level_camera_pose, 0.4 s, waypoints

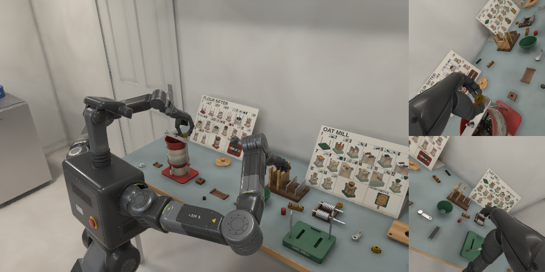R 194 719 1027, 0 100 0, 70 0 71, 96, tips 13 -27 114, 21 122 114, 4 122 115, -13 123 111, -29 119 91. L -136 726 1454, 1 100 2, -94 2 -35, 19, tips 15 -29 124, 24 -64 125, 6 -63 125, -10 -42 56, -22 -42 51. Base. Camera 991, -3 46 89, 100 6 0
R549680507500600500570500571096t500500500i500500500m500500500r500500500l500500500 L466682613501600502406502465019t500500500i500500500m500500500r500500500l500500500 B500500500

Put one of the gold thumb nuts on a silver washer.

R548680507500600500570500572096t502498500i500500499 L465682613501600502406502466005t501491498i499506498m500505498
